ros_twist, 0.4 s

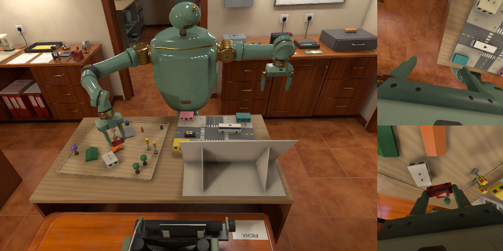R 576 -304 119, 24 20 -95, -66 75 0, 57. L 340 458 243, 0 0 -100, 0 -100 0, 110. Base. Camera 1381 78 812, -79 -5 -61, -2 100 -4

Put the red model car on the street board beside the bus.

right_twist: {linear: {x: -0.088, y: 0.218, z: 0.001}, angular: {x: 0.00, y: -0.02, z: 0.60}}
right_gripper: {position: 0.047}
left_twist: {linear: {x: 0.000, y: 0.000, z: 0.000}, angular: {x: 0.00, y: 0.00, z: 0.00}}
left_gripper: {position: 0.110}
cmd_vel: {linear: {x: 0.000, y: 0.000}, angular: {z: 0.000}}
